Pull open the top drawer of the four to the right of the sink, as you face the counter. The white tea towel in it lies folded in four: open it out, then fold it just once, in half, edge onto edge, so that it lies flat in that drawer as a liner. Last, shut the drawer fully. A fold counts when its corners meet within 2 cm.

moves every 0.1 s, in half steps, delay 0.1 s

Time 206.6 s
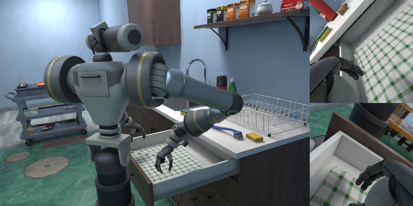C514 R503649499504599486404500470032t513517605i520561606m505561606r492534555l482533550e571563472 L465636570500600508413504451067t513501605i520421605m505421605r492466556l482467550e376553560

L500500500
hold
hold
hold
R525498510 L491478496502502497500t500497500i500503500m500504500
R550496522 L480456491504504491500t500496500i500504500m500505500
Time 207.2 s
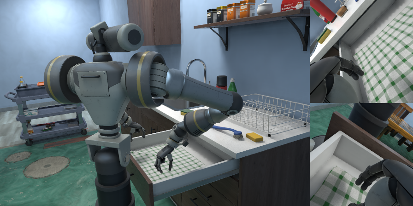C514 R505649500504599486405500470032t513517605i520561606m505561606r492534555l482533550e571562471 L464634570501600509412505452065t513500605i520422605m505422605r492466556l482467550e375552559

R572494533 L465438483505506486500t500496500i500504500m500505500
R586488537500504500500 L451434476505508482500t500496500i500505500m500505500
R588468534496514499500e516466480 L434450465507510476500t500496500i500504500m500505500
R581450524493522500500 L425474453508510471500t500496500i500505500m500505500
R557446515493522500500 L431492452506510473500t500496500i500505500m500505500
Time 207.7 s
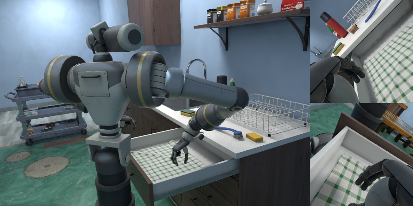C514 R527642508502599483402499480032t513517605i520561606m505561606r492534555l482533550e575555466 L450620562521597514412525460051t513494605i520429605m505430605r492466556l482467550e350548544

R537452506493522500500 L442502460505508479500t500496500i500505500m500505500
R528456502493522500500 L448506467505508482500t500496500i500505500m500505500
R520462502493518500500 L458508473504506483500t500496500i500505500m500505500
R513472499496512499500 L469508478503504488500t500496500i500505500m500505500
R512478501496510499500 L479508485503504492500t500496500i500505500m500505500
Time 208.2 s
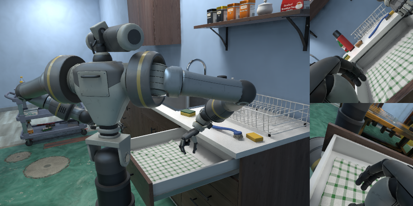C514 R534630508499597477400498497032t513517605i520561606m505561606r492534555l482533550e578549459 L438621553538591516415541467038t513488605i520437605m505438605r492466556l482467550e336550527

R511480502497510501500 L479508488503504492500t500496500i500505500m500505500
R509480501497510501500 L479508485502504489500t500495500i500505500m500505500
R510478500496510499500 L477508484501502491500t500495500i500505500m500505500e490494483
R513478499496510499500 L477508487503502492500t500495500i500506500m500505500
R516470501496514499500 L481524489503504488500t500495500i500506500m500505500
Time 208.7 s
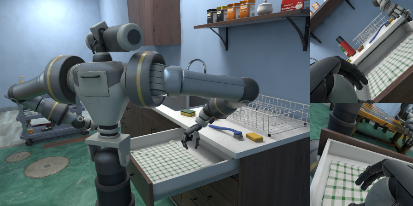C514 R537624509497597474400499507032t513517605i520561606m505561606r492534555l482533550e578546455 L432623550545587517418549470023t513481605i520445606m505446605r492466556l482467550e333549521

R522458500494520501500 L480546484504508483500t500495500i500506500m500505500
R524450500493522500500 L481554482505508482500t500495500i500506500m500505500e514528512
R527444499490526500500 L489570488505508482500t499495500m500504500
R530438502490530500500 L501588498505508482500t499494500e542566531
R529446500492526502500 L506596502504508483500t500494500e559570545
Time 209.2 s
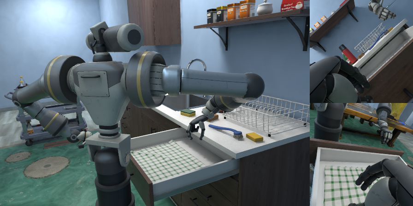C514 R544610509490595469405500530032t513517605i520561606m505561606r492534555l482533550e580541447 L429640547560578517425563478008t512473605i520453606m505453605r492466556l482467550e339560525

R522460500494518501500 L508590506506506485500t500497499i500501499m500501499e569564552
R512478501496510499500 L507574505505504489500t500497500i500500499m500499500e565554543
R504492501 L505554503503504492500t500498500m500499500e553538529
L502530501m500500501e530522516
Li500500501e510508507
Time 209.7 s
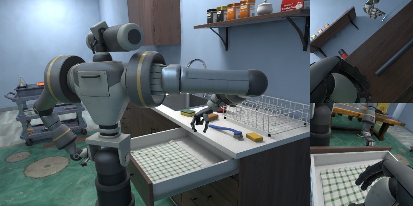C514 R547604508487593467408501538032t513517605i520561606m505561606r492534555l482533550e580539444 L431658548569571516431571484003t513469605i520453605m505452605r492466556l482467550e354573535

hold
hold
R490510522505506496500
R482522548510512492500e501502527
R473532571512518489500e499508543
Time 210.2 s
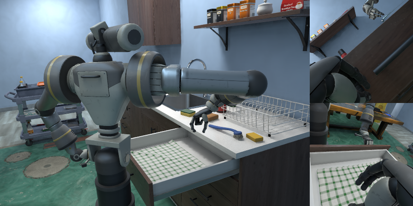C514 R545607514488595471409502542032t513517605i520561606m505561606r492534555l482533550e580539447 L431658548569571517431571484002t513468605i520453606m505453606r492466556l482467550e354573535

R467538584515522486500e498510552
R463542589517524482500
R463540593519524484500
R461542592519524484500
R461542592519524484500
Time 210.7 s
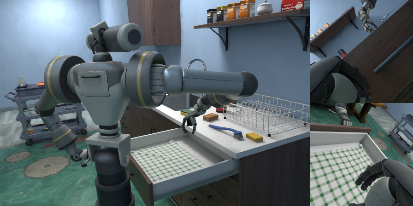C514 R535618539498599487422507562032t513517605i520561606m505561606r492534555l482533550e578543464 L431658548568571517431570484002t513468605i520453606m505453606r492466556l482467550e353573535

R463542593519524484500
R463544593517524482500
R463544593517524482500
R462542595520524482500
R462542595520526482500
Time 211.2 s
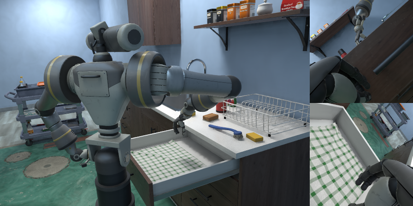C514 R526629565513599501439507579032t513517605i520561606m505561606r492534555l482533550e569550485 L431658548568571517431570484002t513468605i520453606m505453606r492466556l482467550e353572535

R463544593519526484500
R463546593519524484500
R465546593519522484500
R478548585515518486500e423550556
R493552573510514490500
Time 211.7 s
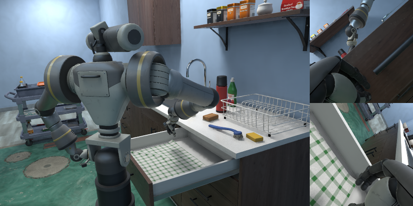C514 R517640588527596512455502590032t513517605i520561606m505561606r492534555l482533550e555563500 L431658548568571517431570484002t513468605i520453606m505453606r492466556l482467550e353572535

R507550561506508495500
R513550548504504498500
R518548541
R518546534
R517536524
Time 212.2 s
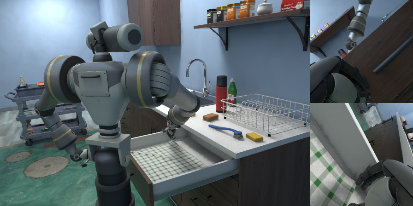C514 R521655604531594514460500592032t513517605i520561606m505561606r492534555l482533550e533572512 L431658548568571517431570484002t513468605i520453606m505453606r492466556l482467550e353572535

R514528515
R513524506
R509520504
hold
hold
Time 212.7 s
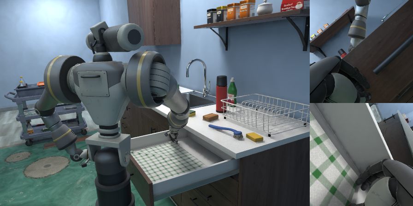C514 R523661606531594514460500592032t513517605i520561606m505561606r492534555l482533550e524575515 L431658548569571517431570484002t513468605i520453606m505453606r492466556l482467550e354573535

hold
hold
R492486494
R484472489
R475466483499498502500
R461468476498496503500e544478489
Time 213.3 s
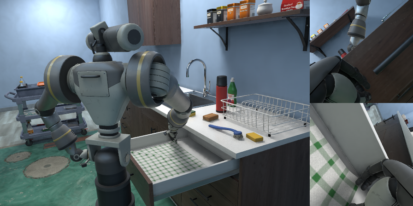C514 R521657604531594514460500592032t513517605i520561606m505561606r492534555l482533550e532572513 L431658548569571517431571484002t513468605i520453606m505453606r492466556l482467550e354573535

R439476468495492507500e536482491
R421488460493488510500
R414496456492486512500
R413496457491484513500
R411496456489484512500
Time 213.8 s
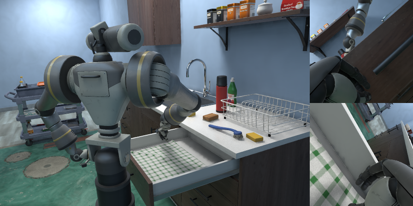C514 R501652594522597512451501587032t513517605i520561606m505561606r492534555l482533550e538570510 L431658548569571517431571484002t513468605i520453606m505453606r492466556l482467550e353573535

R409494457491484513500
R410496455491484513500
R411496456492486512500e485500507
R413496457492486512500e483500510
R412496459491484513500
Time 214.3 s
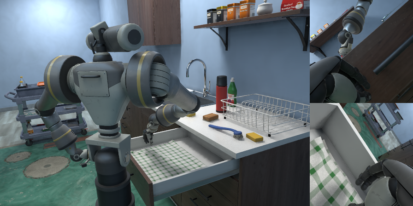C514 R476651582510599506439501579032t513517605i520561606m505561606r492534555l482533550e535571512 L431658548569571517431571484002t513468605i520453606m505453606r492466556l482467550e354572535

R417504462492486512500
R427510469494490508500
R445522481497494505500
R463532494
R480534498
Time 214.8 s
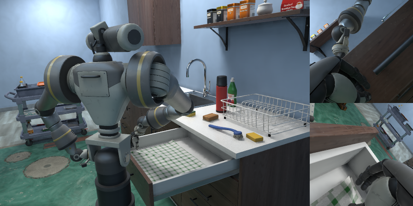C514 R457654574501600501432500573032t513517605i520561606m505561606r492534555l482533550e526576513 L431658548569571517431571484002t513468605i520453606m505453606r492466556l482467550e353573535

R490530500
R497524501
R500520500
R502512501
hold
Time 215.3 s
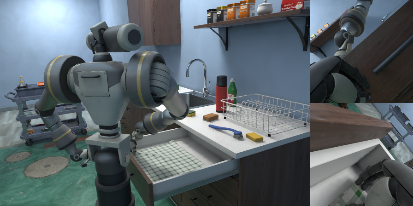C514 R455661574501600501432500573032t513517605i520561606m505561606r492534555l482533550e522579512 L431658548569571517431570484002t513468605i520453606m505453606r492466556l482467550e353573535

R500500500
hold
R500498500m500501499
R500484500
R503468499
R509458497
R516456494e535472502
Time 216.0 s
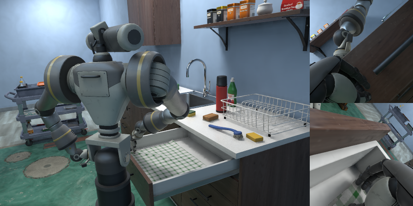C514 R455657574501600501432500573032t513517605i520561606m505562605r492534555l482533550e526577513 L431658548569571517431571484002t513468605i520453606m505453606r492466556l482467550e353573535

R528454490
R537456484
R537462484
R530470489
R515484496
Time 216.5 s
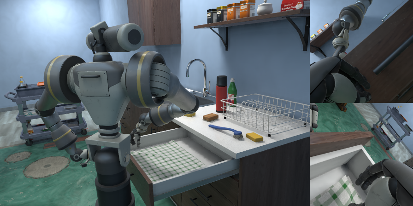C514 R463645571501600502432500573032t513517605i520561606m505562605r492534555l482533550e538570510 L431658548569571517431571484002t513468605i520453606m505453606r492466556l482467550e354573535

R504496498
hold
hold
R517484492497498501500
R536466483495496504500
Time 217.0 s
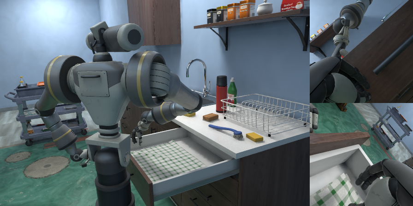C514 R466642569501600500431500573032t513517605i520561606m505562605r492534555l482533550e540568510 L431658548569571517431571484002t513468605i520453606m505453606r492466556l482467550e354573535

R551450475492494504500
R560440469491492503500
R567436463489492505500e565432472
R572438459489492505500
R574444456489492505500
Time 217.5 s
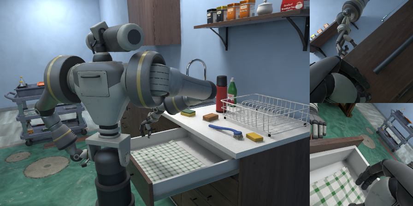C514 R483627560497600493427503568032t513517605i520561606m505562605r492534555l482533550e557553502 L431658548569571517431571484002t513468605i520453606m505453606r492466556l482467550e354573535

R576454450489490505500
R576464443491490503500
R578470440491490503500
R579474438491490503500e545476424
R577478437492490504500e539478422
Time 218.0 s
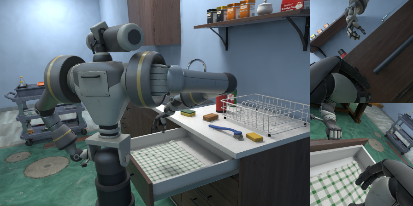C514 R504616544495599484421506560032t513517605i520561606m505562605r492534555l482533550e572544483 L431658548569571517431571484002t513468605i520453606m505453606r492466556l482467550e353573535

R577478437492488504500
R577478437492488502500
R577480437492490502500
R579478438491490503500
R577478437491490503500
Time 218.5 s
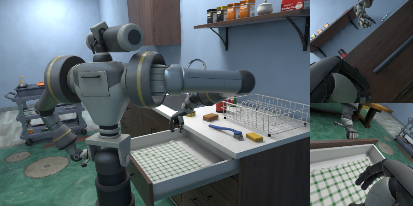C514 R525610526494597476415507552032t513517605i520561606m505562605r492534555l482533550e579540460 L431658548569571517431571484002t513468605i520453606m505453606r492466556l482467550e353573535

R576478438492490502500
R575480440492490502500
R572480445492490502500e501484450
R555486455494492501500e500484461
R538490470496496502500
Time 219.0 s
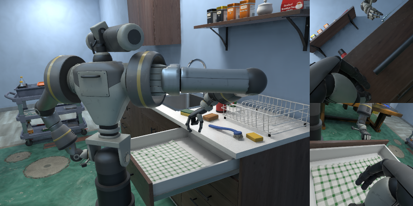C514 R544605510494595470410508544032t513517605i520561606m505562605r492534555l482533550e580536444 L431658548569571517431571484002t513468605i520453606m505453606r492466556l482467550e354573535

R520494485497498501500
hold
R500500500
hold
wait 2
R500498500e501508498 L500498500e494502501
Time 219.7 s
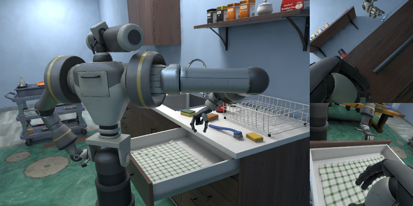C514 R547604508494595469410508543032t513517605i520561606m505562605r492534555l482533550e580536442 L431658548569571517431571484002t513468605i520453606m505453606r492466556l482467550e353573535

Re501514496 Le489504502
Re502520494 Le485506504
Re503522492 L501498503501500498500e484506506
R500498500e503526492 Le481508506
Re503530492 Le478508507
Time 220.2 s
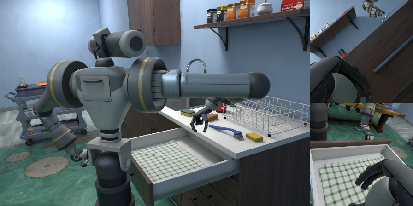C514 R547604508494595469410508543032t513517605i520561606m505562605r492534555l482533550e580542440 L431658548569571517431571484002t513468605i520453606m505453606r492466556l482467550e350574536

Re503534492 L500498500e478508507
R500498500e503534492 Le478508507
Re505534493 Le481510506
Re503536495 Le481510506
R500500500e502536497 Le483510508
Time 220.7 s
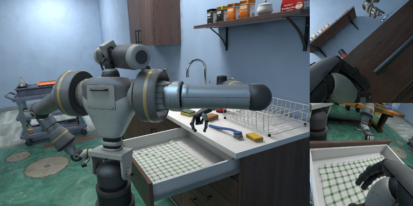C514 R547604508494595469410508543032t513517605i520561606m505562605r492534555l482533550e581549439 L431657548569571517431571484002t513468605i520453606m505453606r492466556l482467550e345577538

Re502534497 L500500500e485508507
R500502500e501528498 Le489508505
Re502524501 Le492506504
Re502520501 L500502500e494506505
R500502500 L500504500
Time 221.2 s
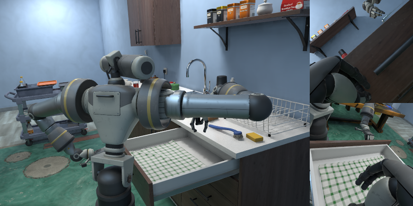C514 R547604508494595469410508543032t513517605i520561606m505562605r492534555l482533550e582559438 L431657548569571517431571484002t513468605i520453606m505453606r492466556l482467550e341579540

hold
hold
hold
hold
hold
